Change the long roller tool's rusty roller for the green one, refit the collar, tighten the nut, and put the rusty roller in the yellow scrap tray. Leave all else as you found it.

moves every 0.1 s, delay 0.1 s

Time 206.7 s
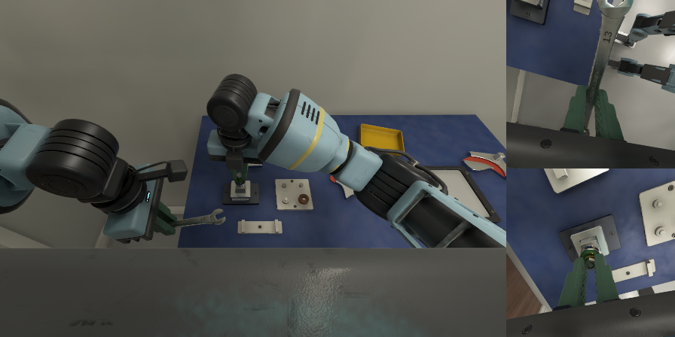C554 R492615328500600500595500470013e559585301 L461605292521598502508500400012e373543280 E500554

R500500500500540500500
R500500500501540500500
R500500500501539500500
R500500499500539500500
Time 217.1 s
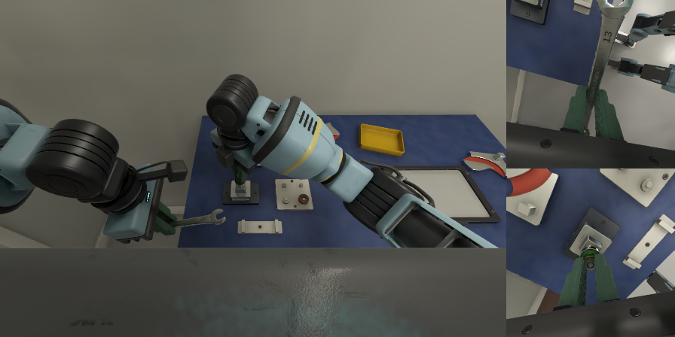C554 R492615328500600500563500422013e556589298 L461605292521598502508500400012e373543280 E500554

R501500500500538500500
R501500500501536500500
R500500500501523500500
R500500500500509500500
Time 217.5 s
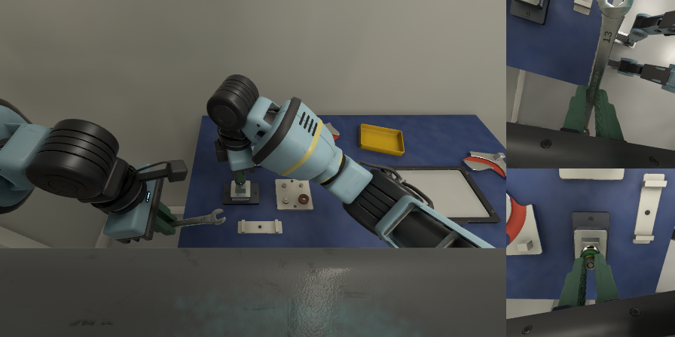C554 R492615328500600500518500402013e556590297 L461605292521598502508500400012e373543280 E500554

hold
hold
R500500500500500500514
R500500500500500500509
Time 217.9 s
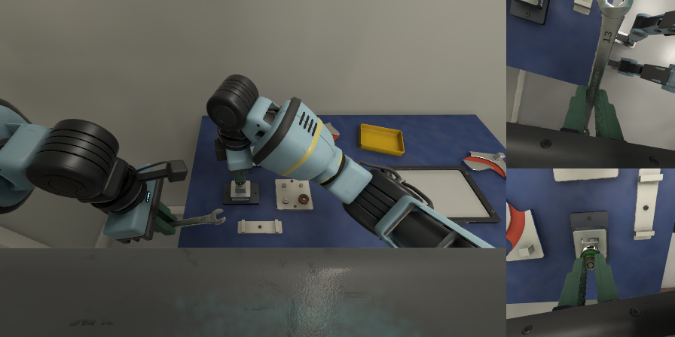C554 R492615328500600500518500402015e556590297 L461605292521598502508500400012e373543280 E500554

hold
hold
hold
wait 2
R500500500500491500500
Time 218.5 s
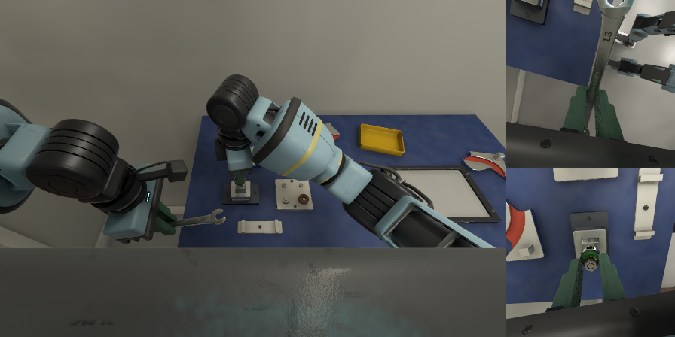C554 R492615328500600500518500402022e556590297 L461605292521598502508500400012e373543280 E500554

R500500500500471500500
R500500500500456500500
R500500500500451500500
R500500500500451500500
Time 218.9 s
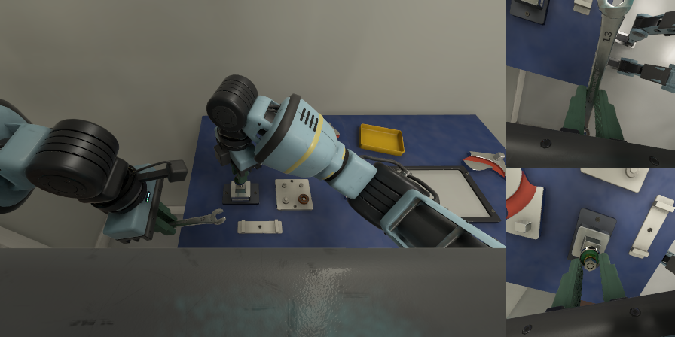C554 R492615328500600501574500433022e559586300 L461605292521598502508500400012e373543280 E500554

R500500500499450500500
R500499500499450500500
R500500500500451500500
R500500499500451500500
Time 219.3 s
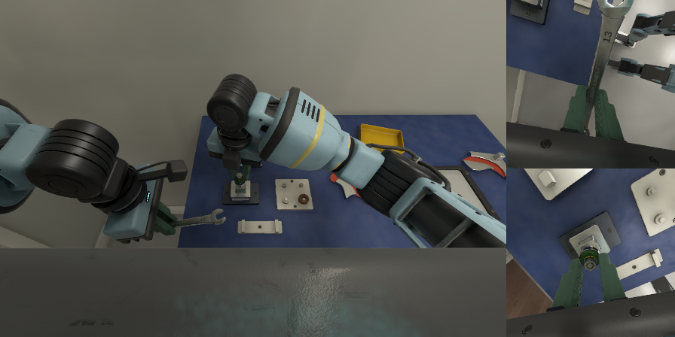C554 R492615328500600500600500501022e562581303 L461605292521598502508500400012e373543280 E500554

R500500500499450500500
R500500500499450500500
R500500500500451500500
R500499500500451500500
